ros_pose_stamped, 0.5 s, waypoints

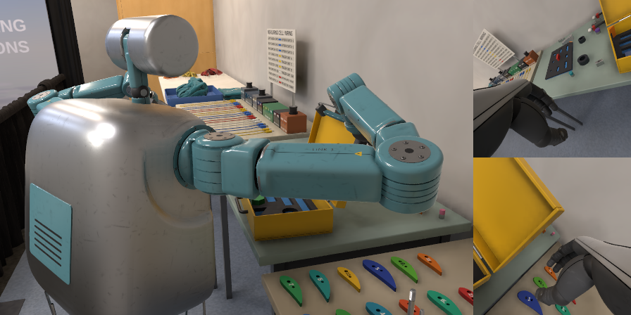R 477 -340 984, -12 7 -99, 89 -43 -14, 43, tips 15 18 125, 22 76 126, 4 75 125. L 425 332 983, 0 0 -100, -100 -1 0, 36, tips 15 -21 124, 21 -72 125, 4 -72 125. Base. Camera -363 -716 1347, 69 65 -33, 68 -74 -5
right_pose: {position: {x: 0.4765, y: -0.3397, z: 0.9840}, orientation: {x: -0.845, y: -0.530, z: 0.035, w: 0.061}}
right_gripper: {position: 0.0430}
right_thumb: {thumb_x: 0.0150, thumb_y: 0.0176, thumb_z: 0.1246}
right_index: {index_x: 0.0215, index_y: 0.0758, index_z: 0.1256}
right_middle: {middle_x: 0.0036, middle_y: 0.0753, middle_z: 0.1253}
left_pose: {position: {x: 0.4253, y: 0.3315, z: 0.9834}, orientation: {x: -0.709, y: 0.705, z: -0.001, w: 0.000}}
left_gripper: {position: 0.0360}
left_thumb: {thumb_x: 0.0148, thumb_y: -0.0212, thumb_z: 0.1244}
left_index: {index_x: 0.0214, index_y: -0.0721, index_z: 0.1254}
left_middle: {middle_x: 0.0044, middle_y: -0.0723, middle_z: 0.1249}
base: {forward: 0.0000, left: 0.0000, turn_left: 0.000}

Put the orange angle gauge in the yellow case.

right_pose: {position: {x: 0.5571, y: -0.4263, z: 0.9532}, orientation: {x: -0.910, y: -0.403, z: 0.033, w: 0.092}}
right_gripper: {position: 0.0429}
right_thumb: {thumb_x: 0.0150, thumb_y: 0.0177, thumb_z: 0.1246}
right_index: {index_x: 0.0215, index_y: 0.0750, index_z: 0.1256}
right_middle: {middle_x: 0.0037, middle_y: 0.0757, middle_z: 0.1253}
left_gripper: {position: 0.0361}
left_thumb: {thumb_x: 0.0150, thumb_y: -0.0209, thumb_z: 0.1244}
left_middle: {middle_x: 0.0044, middle_y: -0.0723, middle_z: 0.1248}
base: {forward: 0.0000, left: 0.0002, turn_left: 0.000}
